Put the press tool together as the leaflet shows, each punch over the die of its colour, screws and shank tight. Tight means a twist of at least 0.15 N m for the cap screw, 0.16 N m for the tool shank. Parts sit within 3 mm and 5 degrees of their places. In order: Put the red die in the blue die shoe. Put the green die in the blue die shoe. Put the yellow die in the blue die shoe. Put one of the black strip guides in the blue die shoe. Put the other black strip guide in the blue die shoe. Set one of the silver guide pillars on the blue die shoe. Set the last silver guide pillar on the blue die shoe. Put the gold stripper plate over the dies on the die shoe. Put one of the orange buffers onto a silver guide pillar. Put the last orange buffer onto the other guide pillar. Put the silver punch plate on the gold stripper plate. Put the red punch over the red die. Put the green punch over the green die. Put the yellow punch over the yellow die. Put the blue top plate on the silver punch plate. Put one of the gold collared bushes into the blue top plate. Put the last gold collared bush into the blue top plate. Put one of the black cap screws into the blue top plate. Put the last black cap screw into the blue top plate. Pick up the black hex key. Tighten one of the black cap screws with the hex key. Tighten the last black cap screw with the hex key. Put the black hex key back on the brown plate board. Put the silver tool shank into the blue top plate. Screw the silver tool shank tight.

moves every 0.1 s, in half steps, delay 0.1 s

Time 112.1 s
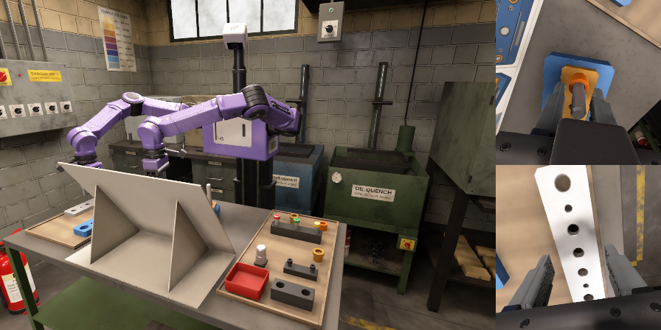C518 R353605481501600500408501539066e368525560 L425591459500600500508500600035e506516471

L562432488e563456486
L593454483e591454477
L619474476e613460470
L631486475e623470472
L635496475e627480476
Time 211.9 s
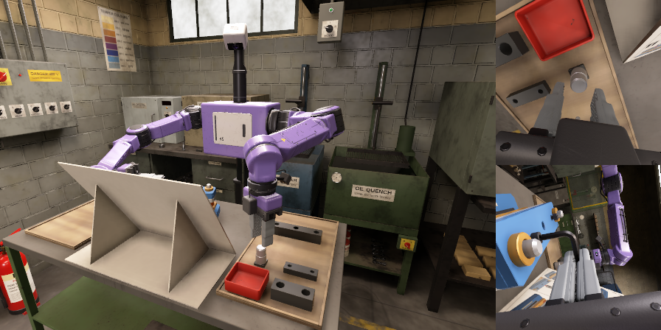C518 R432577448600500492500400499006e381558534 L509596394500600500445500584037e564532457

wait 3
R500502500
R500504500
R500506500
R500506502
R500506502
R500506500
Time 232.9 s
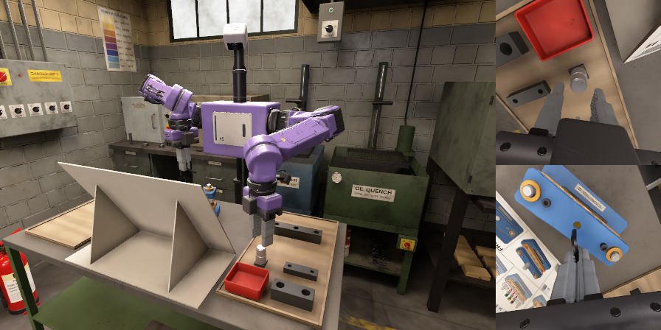C518 R451569453502600498569500572005e406507525 L509596394500600500445500584037e564532457

R544500504500454498500
R544504504500454500500
R546506504500454500500
R552514506500456500500
R556522506500462500500
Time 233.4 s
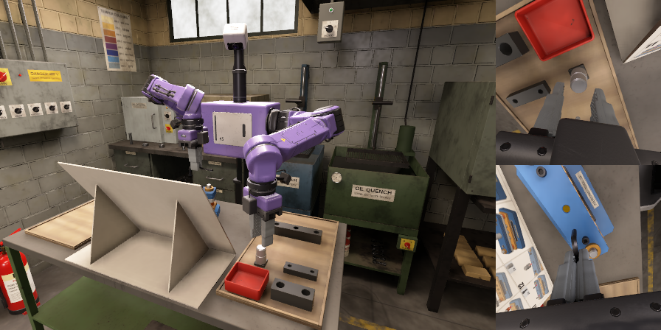C518 R460569454502600499541500591005e410508523 L509596393500600500445500584037e564532457

R548534506500474500500
R532538503
R514528500
hold
hold
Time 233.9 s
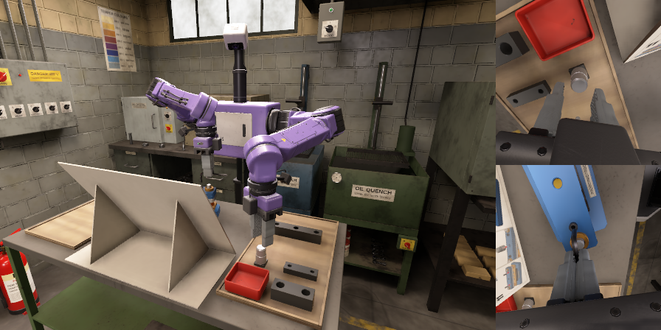C518 R469576455502600499523500597005e415511519 L509596393500600500445500584037e564532457

R500500502
hold
hold
R498504500
R498508500
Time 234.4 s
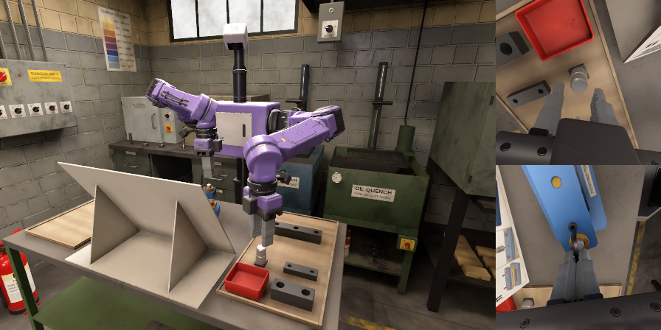C518 R469576455502600499524500597005e415511519 L509596393500600500445500584037e564532457

R498510498
R498510498
hold
hold
hold
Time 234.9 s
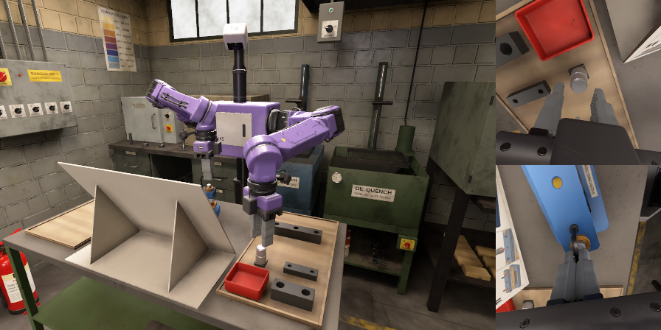C518 R469578454502600499524500597005e414512519 L509596393500600500445500584037e564532457

hold
hold
R498500500
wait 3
R500500502
hold
R500502502
R500504500
R500506500
R500508500
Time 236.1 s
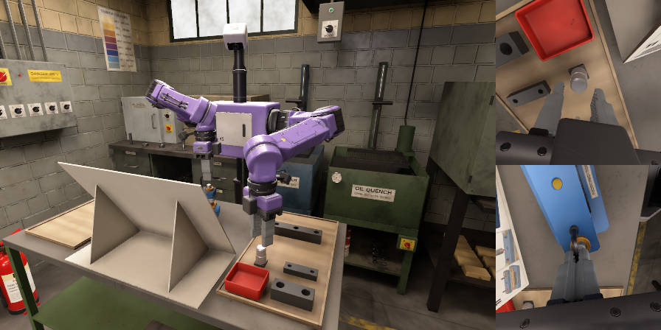C518 R468578454502600499524500597005e414512519 L509596394500600500445500584037e564532457

R500508500
R500508502
hold
hold
R500502500500500500511
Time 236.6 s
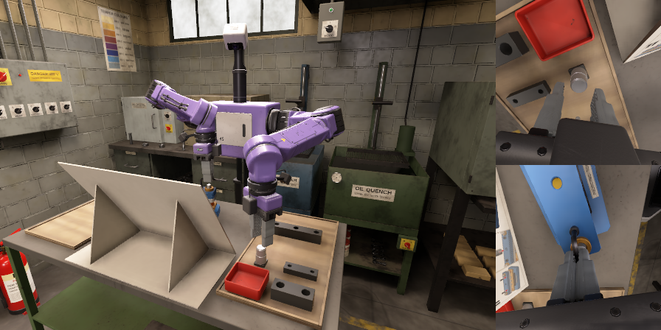C518 R468580454502600499523500597005e414513519 L509596393500600500445500584037e564532457

R500500500
hold
hold
R500496502
R500484502
R502472506
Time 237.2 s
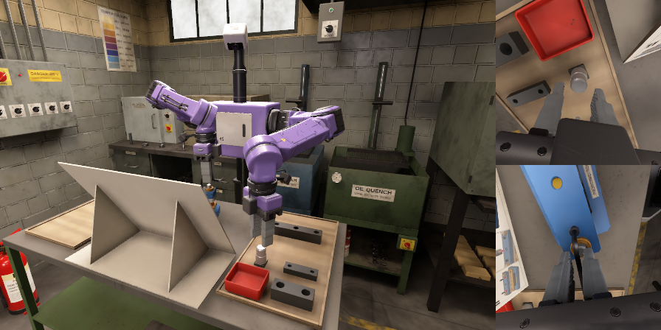C518 R469580454502600499523500597016e414513519 L509596393500600500445500584037e564532457

R510474514
R515484527502500502484
R521496535502500504500
R521502537
R515512527
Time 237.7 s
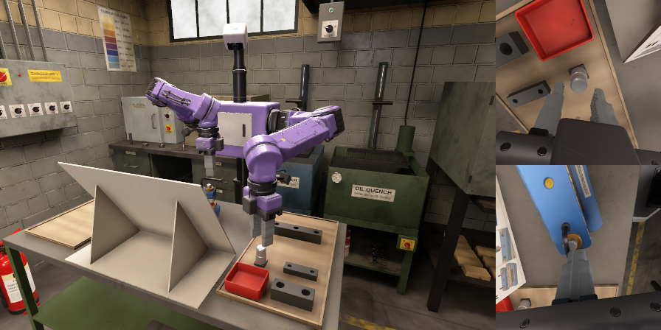C518 R471576458501600500524500597000e414510520 L509596394500600500445500584037e564532457

R508520512500500502500
R502526500
R502528492
R505520482500498500500
R505510470500496500500
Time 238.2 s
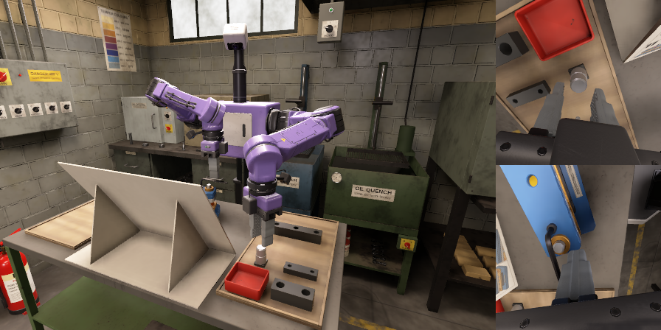C518 R473580461500600500524500597000e414511520 L509596394500600500445500584037e564532457

R498502452500494500500
R486500437500494500500
R462500433500494500500
R440500438500492500500
R419500459
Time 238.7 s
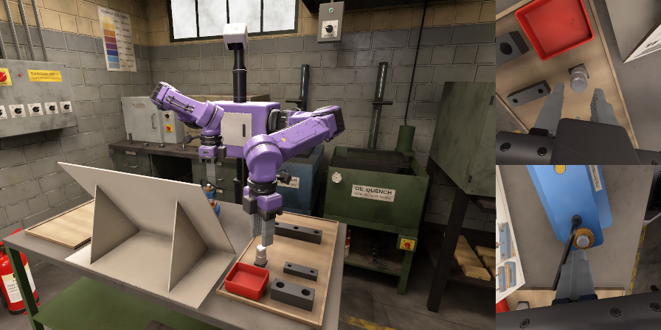C518 R471581451500600500520500598000e420515516 L509596394500600500445500584037e564532457

R408500487500492500500
R411500521498494500500e431480530
R422500549498492500500
R447500574500494500500
R475498589500494500500
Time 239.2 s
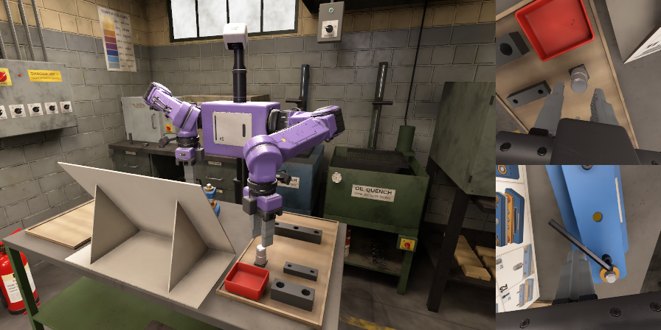C518 R454581449500600500515500599000e410514520 L509596393500600500445500584037e564532457

R511498592502494500500
R539498583500492500500
R568500562502492500500
R585500537502492500500
R594500503502494500500
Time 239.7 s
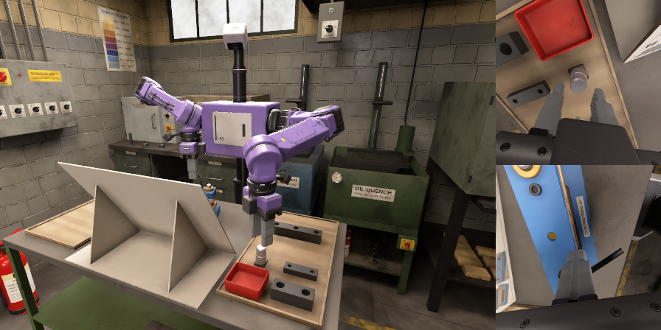C518 R455581466500600499510501600000e400509527 L509596394500600500445500584037e563532457

R589500473502494500500
R572500442500494500500
R547502422500494500500
R513502410500494498500
R481502409500494498500
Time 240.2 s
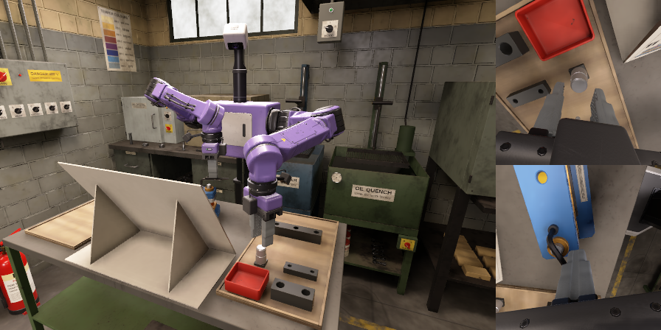C518 R472581460499600500505500600000e415511519 L509596393500600500445500584037e564532457

R449500424498492498500
R424500443498492500500
R409500475498492500500
R406500505498494500500
R417500541498494500500
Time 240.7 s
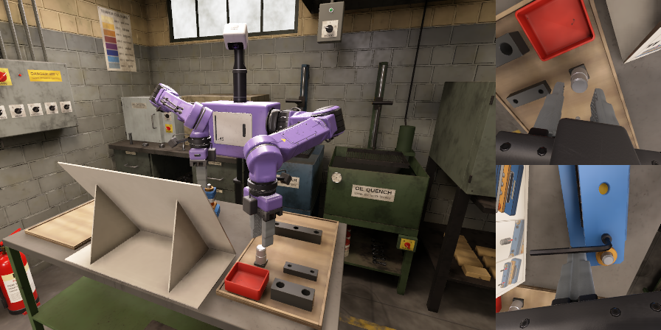C518 R463581445500600501500499600000e418516516 L509596393500600500445500584037e564532457

R434498566498494500500
R465498585500494500500
R491498588502494502500
R506500566502496502500
R507500536
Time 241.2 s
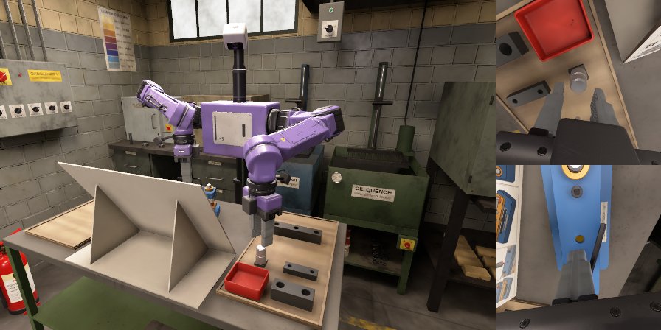C518 R450581458501600499495501600000e401511525 L509596394500600500445500584037e563532457

hold
hold
hold
R525500521500496500500e506490502
R553500540500494500500e512486500
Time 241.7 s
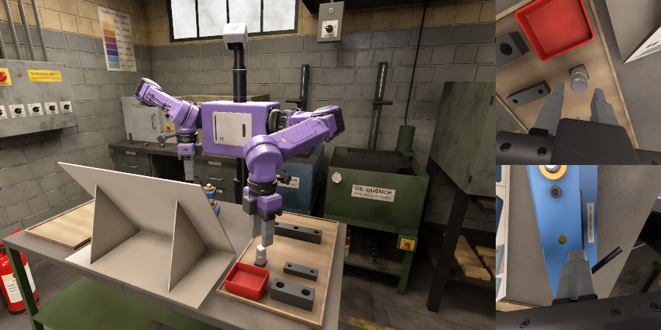C518 R451581463500600500494500600000e400510527 L509596393500600500445500584037e564532457

R581500539500492500500e530488489
R591498517500494500500
R589500481500494500500
R580500453500494498500
R555502426500494498500
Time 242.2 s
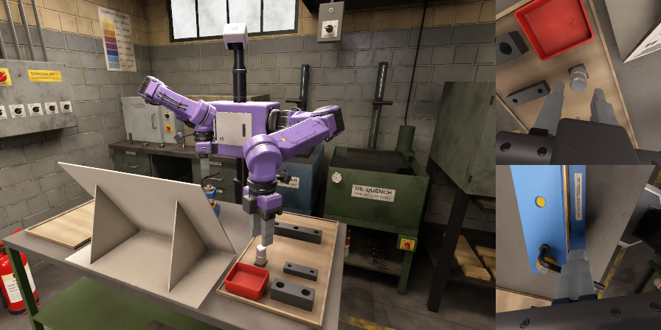C518 R466581467499600500490500599000e407509524 L509596394500600500445500584037e564532457

R527500413500494498500
R491500412500494500500
R463500417498492500500
R432500436498492500500
R413502461498492500500
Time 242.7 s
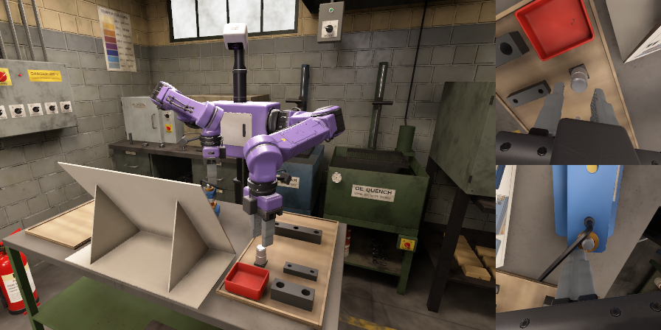C518 R471581450500600501485499599000e420515516 L509596393500600500445500584037e564532457

R406500495498494500500
R411500527500494500500
R428498558500494500500
R451498578500494500500
R485500590500492500500
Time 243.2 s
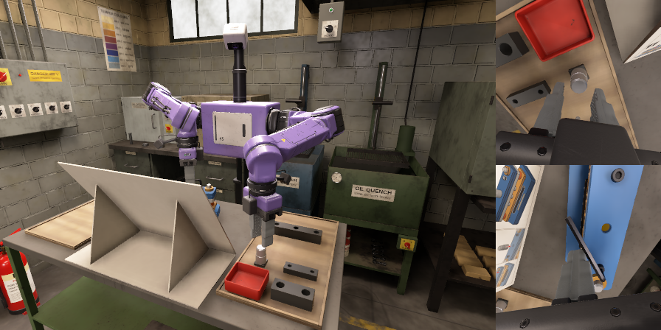C518 R453582449500600500480500598000e409514520 L509596393500600500445500584037e564532457

R515498591
R547500578502492500500
R572500559502494500500
R589500527502492500500
R594500497500494500500
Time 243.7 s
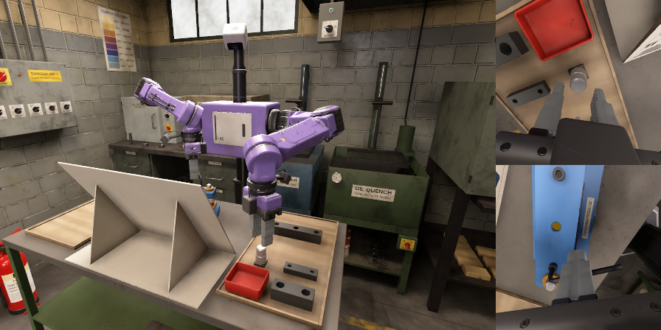C518 R456582466500600500475501597000e400510527 L509596394500600500445500584037e564532457

R583500465500494500500
R566502438500494500500
R537502419500494500500
R507500410500492500500
R473500413500492498500
